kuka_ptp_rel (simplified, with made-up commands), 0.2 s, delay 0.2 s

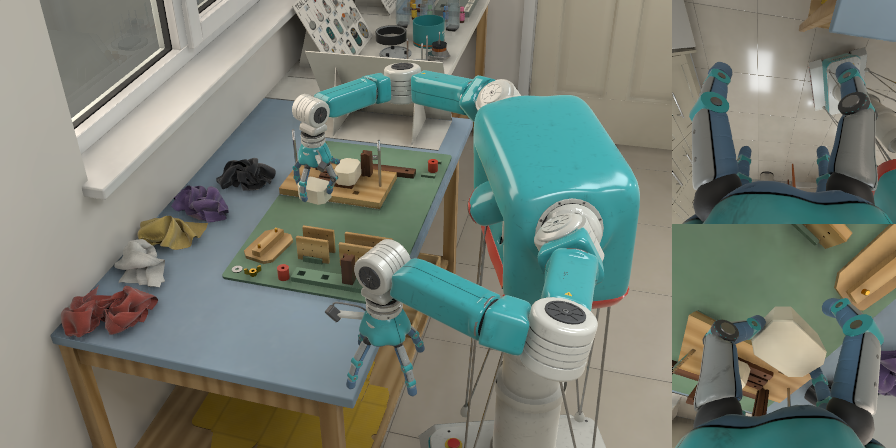R joints 60 65 -50 95 83 -95 73, 490 -356 122, 0 0 -100, 84 -55 0, 75, tips 0 -35 124, 58 0 123, 0 53 124, -101 0 103. L joints 67 92 -53 117 -77 93 -18, 384 397 218, 0 0 -100, 50 -86 0, 126, tips 0 73 123, 73 0 123, 0 -73 123, -73 0 123. Torso joints 404. Base. Camera 460 1419 1224, -1 -82 -57, -100 5 -6

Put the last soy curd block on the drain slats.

R: PTP_REL {A1 -0.51, A2 1.53, A3 0.97, A4 -0.65, A5 0.60, A6 -0.33, A7 5.39}
R: GRIP(60.2)
